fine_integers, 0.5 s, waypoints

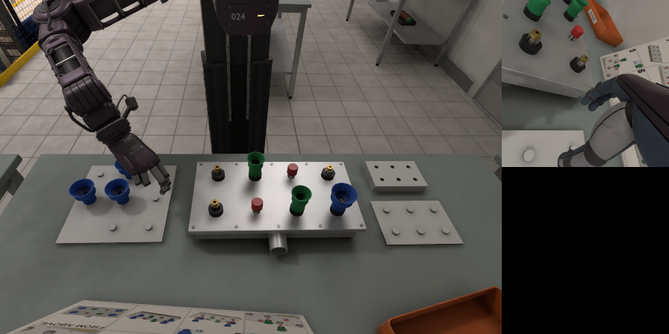R 497 -284 107, 8 0 -100, 69 72 6, 63, tips 13 1 104, 20 77 106, 6 77 106, -8 34 55, -18 32 50. Base. Camera 914 -160 583, -65 15 -74, 19 98 3
49709,-28376,10655,11518,28368,422,6301,1290,137,10447,1964,7670,10558,553,7726,10577,-827,3377,5508,-1782,3239,4963,0,0,0

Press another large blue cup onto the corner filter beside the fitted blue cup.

46835,-38369,8188,11522,28373,389,6291,1306,133,10444,1959,7653,10559,556,7721,10581,-835,3370,5458,-1759,3241,4966,-14,-12,-2
